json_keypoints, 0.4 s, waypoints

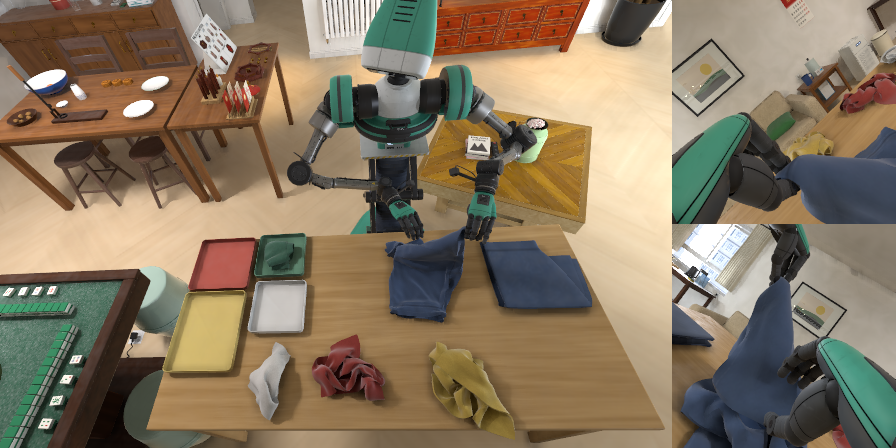R 427 43 117, 64 30 -71, 65 30 70, 43, tips 15 18 124, 21 76 125, 4 76 126, -12 76 121, -27 78 109. L 539 176 251, 44 -16 -89, -83 30 -47, 0, tips 15 -30 125, 19 -45 123, 5 -46 125, -12 -47 122, -28 -88 110. Base. Camera 1131 -152 1108, -61 -8 -79, -1 100 -9
{"right": {"points": [350.3, 7.3, 202.7, 406.2, 33.5, 95.0, 447.2, 52.5, 139.7], "thumb": [15.0, 17.7, 124.1], "index": [20.8, 76.2, 125.4], "middle": [3.7, 76.3, 125.5], "ring": [-12.3, 76.5, 121.2], "little": [-27.2, 78.4, 109.3]}, "left": {"points": [486.4, 194.7, 357.5, 530.6, 178.7, 246.6, 547.3, 172.7, 256.0], "thumb": [15.5, -30.3, 124.9], "index": [19.3, -44.7, 123.5], "middle": [4.8, -46.0, 125.4], "ring": [-12.3, -47.2, 122.0], "little": [-27.6, -88.3, 109.5]}, "base": [0.0, 0.0, 0.000]}

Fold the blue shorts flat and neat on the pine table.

{"right": {"points": [370.8, 9.1, 216.1, 418.2, 29.5, 103.2, 463.3, 48.8, 143.5], "thumb": [15.1, 17.6, 124.1], "index": [20.8, 76.2, 125.3], "ring": [-12.3, 76.5, 121.1], "little": [-27.2, 78.5, 109.3]}, "left": {"points": [517.1, 204.8, 337.9, 560.5, 189.0, 226.7, 577.2, 182.9, 235.9], "thumb": [17.1, -54.6, 116.2], "index": [19.8, -35.6, 119.0], "middle": [4.9, -40.2, 122.3], "ring": [-12.3, -48.1, 122.0], "little": [-27.5, -89.1, 109.5]}, "base": [0.0, 0.1, 0.001]}
